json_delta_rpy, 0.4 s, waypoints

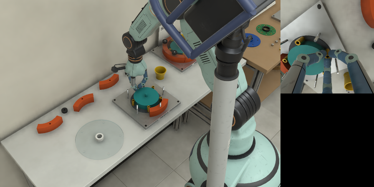R 432 -67 897, -4 1 -100, 36 -93 -2, 7, tips 0 -10 147, 10 6 146, -11 7 147. Base. Camera -211 755 1932, 42 -55 -72, -79 -61 1

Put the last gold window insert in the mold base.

{"arm": {"position": {"x": -0.8, "y": -0.6, "z": 1.0}, "rotation": {"roll": -0.1, "pitch": -0.1, "yaw": 0.0}, "thumb": {"thumb_x": 0.0, "thumb_y": -1.0, "thumb_z": 0.0}, "index": {"index_x": 1.1, "index_y": 0.3, "index_z": 0.1}, "middle": {"middle_x": -1.0, "middle_y": 1.0, "middle_z": 0.0}}, "base": {"forward": 0.0, "left": -0.1, "turn_left": 0.0}}
